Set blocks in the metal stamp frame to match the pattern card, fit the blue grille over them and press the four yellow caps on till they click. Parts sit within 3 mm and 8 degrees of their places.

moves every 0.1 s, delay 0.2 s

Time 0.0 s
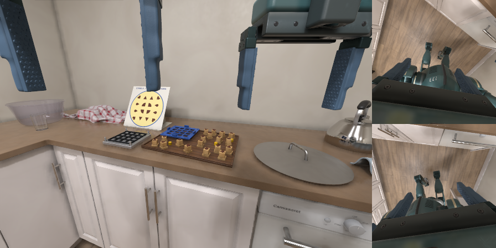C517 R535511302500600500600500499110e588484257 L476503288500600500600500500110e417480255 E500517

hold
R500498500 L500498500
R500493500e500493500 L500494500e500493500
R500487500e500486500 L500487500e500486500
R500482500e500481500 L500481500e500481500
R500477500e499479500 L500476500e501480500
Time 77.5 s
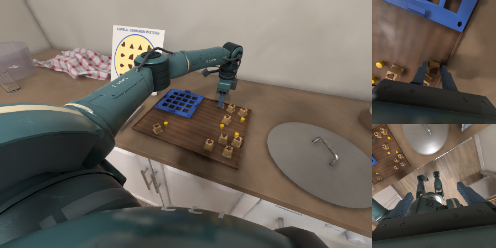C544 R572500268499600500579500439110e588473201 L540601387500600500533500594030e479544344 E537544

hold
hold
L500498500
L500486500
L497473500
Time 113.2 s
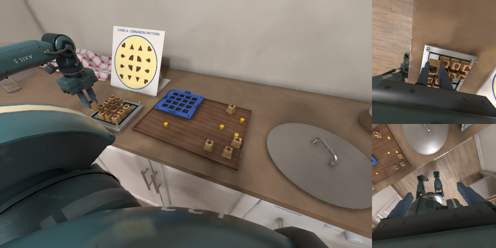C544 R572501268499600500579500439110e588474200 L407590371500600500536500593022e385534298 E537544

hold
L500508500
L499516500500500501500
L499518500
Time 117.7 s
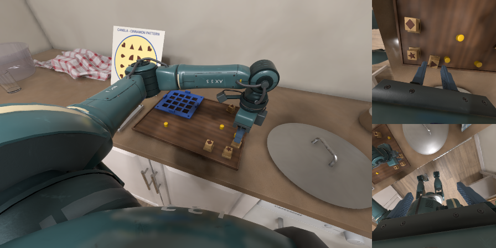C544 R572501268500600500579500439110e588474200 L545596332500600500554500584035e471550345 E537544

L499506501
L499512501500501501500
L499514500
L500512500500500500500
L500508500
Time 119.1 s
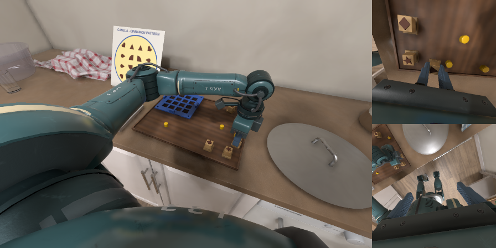C544 R572501268499600500579500439110e588474200 L545602333500600500555500584022e471553344 E537544

L484466508500499500500
L469468515500498500500
L456480521499497500500
L447493525499497500500
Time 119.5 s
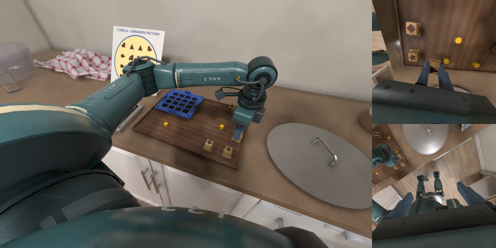C544 R572501268499600500579500439110e588474200 L542592334500600500554500584022e468548346 E537544

L444501526500497501500
L444501527500497501500
L444500527500497501500
L444501527500497500500
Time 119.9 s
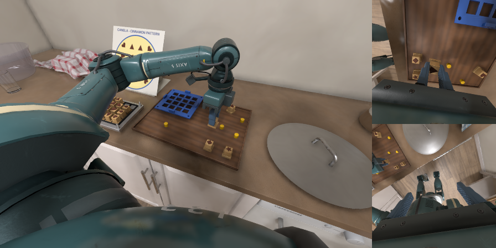C544 R572501268499600500579500439110e588474200 L521588344500600500551500586022e446546346 E537544

L444501526500497500500
L444500527500497501500
L444500527500497501500
L444501527500497500500
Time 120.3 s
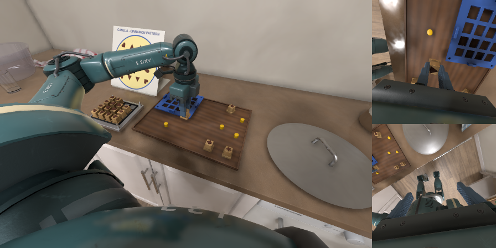C544 R572501268499600500579500439110e588474200 L496588356500600500547500588022e424545339 E537544

L444501527501497500500
L444501527501497501500
L444500527500497501500
L444500527500497500500
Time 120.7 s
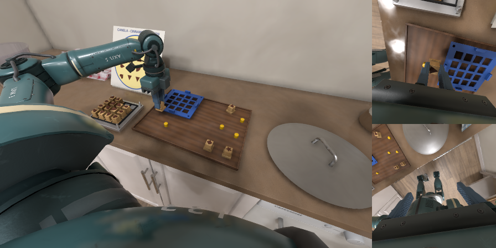C544 R572501268499600500579500439110e588474200 L472588368500600500543500590022e408543330 E537544

L444500527500497500500
L446501525501497501500
L455502521501497501500
L466504516
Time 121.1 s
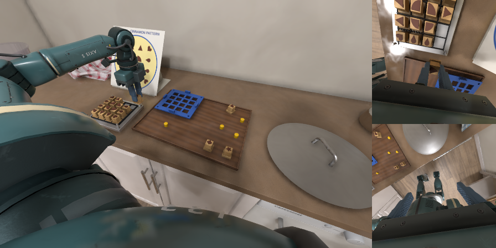C544 R572501268499600500579500439110e588474200 L448588380500600499539500592022e400540322 E537544

L479504510
L489504505
L496503502
L499503501
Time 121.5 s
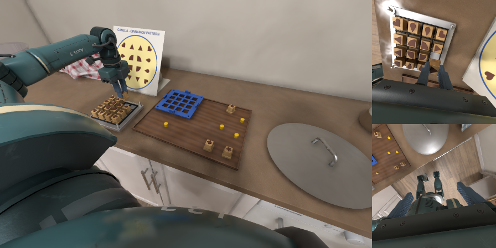C544 R572501268499600500579500439110e588474200 L432590387500600500536500593022e398540320 E537544

L501503500
L501502500
hold
hold
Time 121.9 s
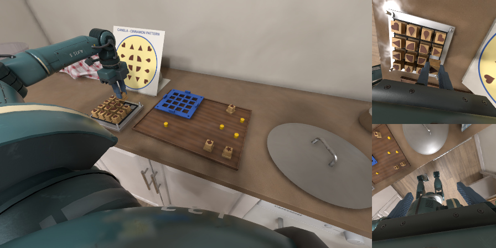C544 R572501268499600500579500439110e588474200 L431591388500600500536500593022e398540320 E537544

L501506500
L502513499
L502516499
L500516500
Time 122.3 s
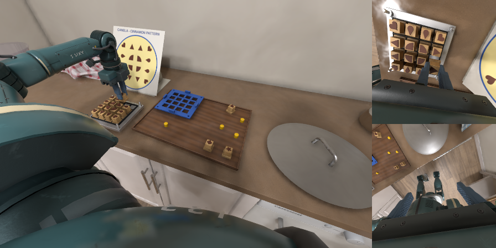C544 R572501268499600500579500439110e588474200 L432593388500600500536500593022e398540320 E537544

L500513500
L500509500
L500506500
L500506500
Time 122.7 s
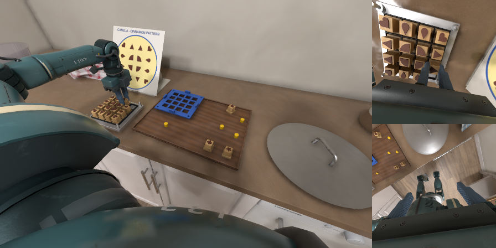C544 R572501268499600500579500439110e588474200 L432599388500600500536500593022e398540321 E537544

hold
hold
hold
L500502500500499500510
L500502500500500500503
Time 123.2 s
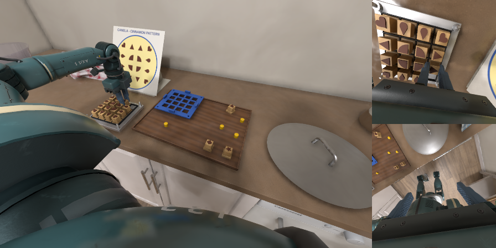C544 R572501268499600500579500439110e588474200 L432601388500600500536500593022e398541321 E537544

L501493500500500500500
L501478499
L514472499500502500500
L538479498500505500500
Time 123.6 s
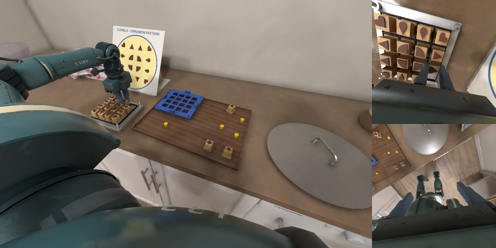C544 R572501268499600500579500439110e588474200 L432600388500600500536500593025e398541320 E537544

L556489498500507500511e519504521
L562497497500508500500e524504524
L563501496500508500500e529503526
L564502496500508500500e533506525
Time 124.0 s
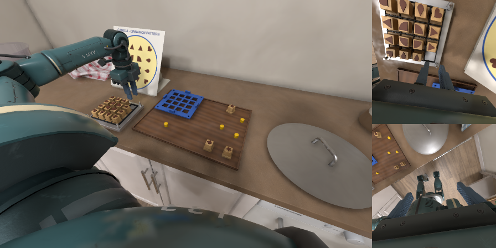C544 R572501268500600500579500439110e588474200 L446591387500600500542500591025e403542325 E537544

L564501497500508500500
L563502496500508500500
L563501496500508499500
L564501496500508499500
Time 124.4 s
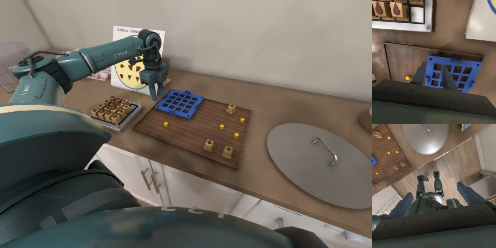C544 R572500268499600500579500439110e588474200 L474591385499600500553500585036e417544336 E537544

L564501497500508499500
L564501497500508500500
L563502496500508500500
L563502496500508500500
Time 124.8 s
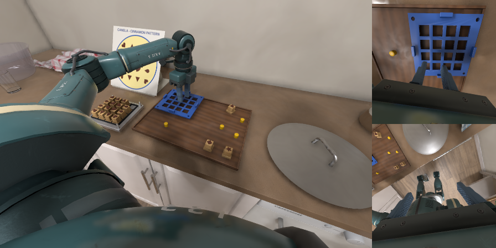C544 R572500268500600500579500439110e588474200 L501592383500600500562500578036e438546344 E537544

L563501497501508499500
L564501497501508499500
L557503497500507500500
L545506497500505500500
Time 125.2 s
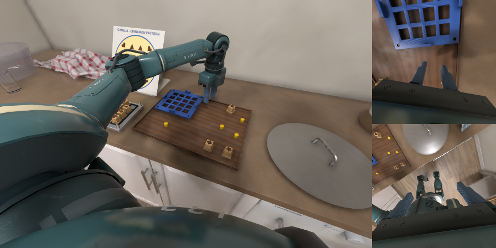C544 R572501268500600500579500439110e588474200 L529592381500600500571501570036e463546346 E537544

L529508499
L515507500501501499500
L506504501
L501503501
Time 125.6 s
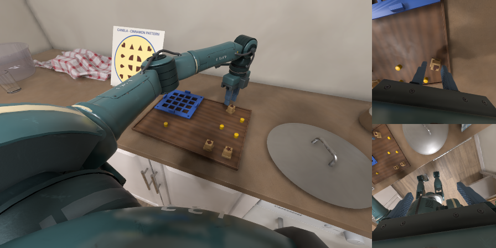C544 R572501268500600500579500439110e588474200 L549595380499600499576501565036e485545341 E537544

hold
hold
hold
L501506498
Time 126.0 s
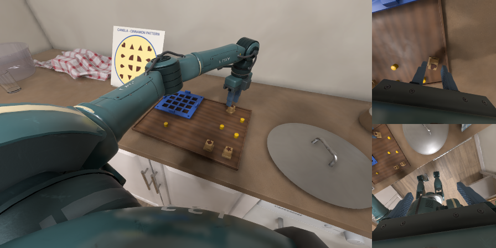C544 R572501268500600500579500439110e588474200 L550596380500600500577500564036e486545341 E537544

L502512497
L501514498
L501512499
L500508500
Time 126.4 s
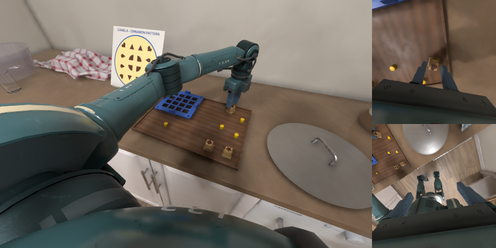C544 R572501268499600500579500439110e588474200 L551598379500600500577500564036e486547341 E537544

L500504500500500500477
L500502500
hold
hold
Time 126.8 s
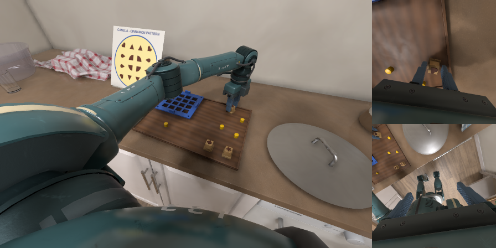C544 R572501268499600500579500439110e588474200 L551602379500600500577500564033e486548340 E537544

hold
hold
L500497500
L500486500
L497473500
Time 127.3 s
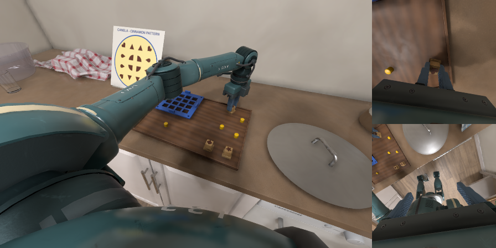C544 R572501268499600500579500439110e588474200 L551602379500600500577500564022e486549340 E537544

L483466501500498500500
L467467502500496500500
L451480502500493500500
L442494502499492500500
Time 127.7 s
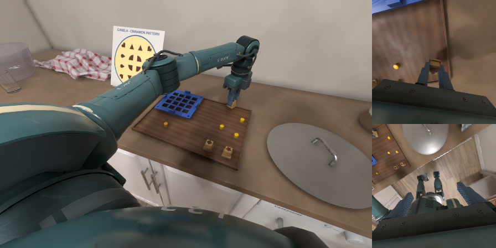C544 R572501268499600500579500439110e588474200 L548592379500600500576500565022e482544342 E537544

L438501502499492500500
L438501502499492501500
L438501502499491501500
L438501502499491500500
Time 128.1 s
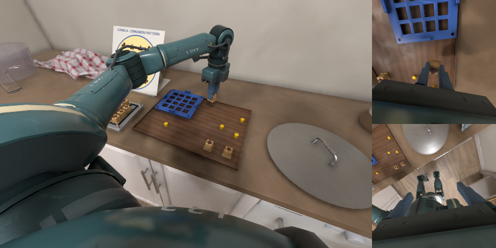C544 R572501268499600500579500439110e588474200 L525587380501600501569499573022e458544347 E537544

L438501502500492500500
L438501502500492501500
L439501503499492501500
L439501503499492500500
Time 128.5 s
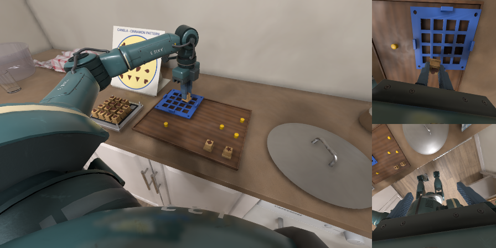C544 R572501268499600500579500439110e588474200 L498588382501600501559499581022e433545343 E537544

L439500503500492500500
L439500502500492500500
L439501502500492501500
L440501503500492501500
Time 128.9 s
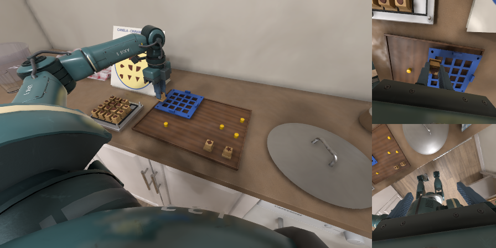C544 R572501268499600500579500439110e588474200 L471588383500600500548499588022e414543334 E537544

L450502502500493500500
L463503502500495500500
L478504501
L489504501
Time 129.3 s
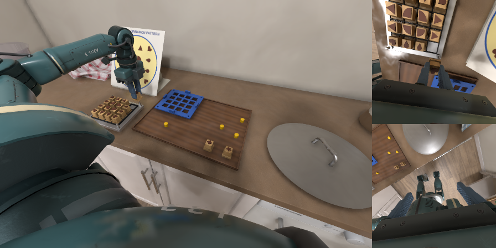C544 R572501268499600500579500439110e588474200 L446589384500600500538500592022e401541324 E537544

L496504500
L499504500
hold
L500501500
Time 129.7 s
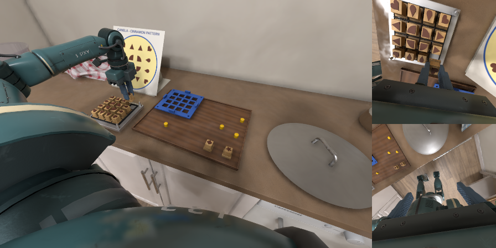C544 R572501268499600500579500439110e588474200 L440590385500600500536500593022e399540321 E537544

hold
hold
L499507500
L499513500
L499516500
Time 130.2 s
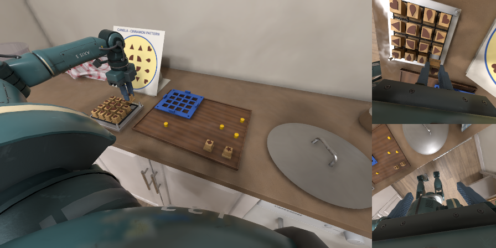C544 R572501268499600500579500439110e588474200 L440591385500600500536500593022e399540321 E537544

L500515500
L500512500
L500509500
L500507500
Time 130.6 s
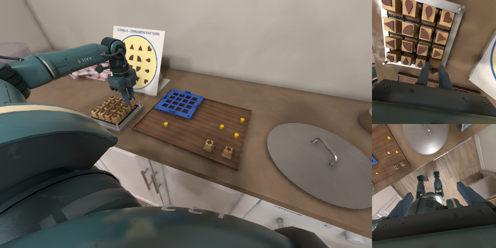C544 R572501268499600500579500439110e588474200 L440597385500600500536500593022e399541321 E537544

L500506500
hold
hold
hold
